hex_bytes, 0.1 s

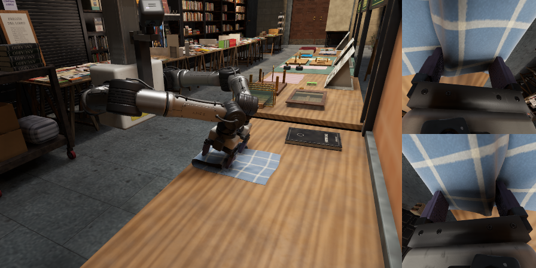R 45 440 798, -26 95 14, 84 30 -46, 85. L 106 439 910, -27 95 14, -84 -30 45, 83. Camera 472, -1 40 92, 100 3 0

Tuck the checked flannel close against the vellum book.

7F67E88158008008001837FF8168068008008001E1
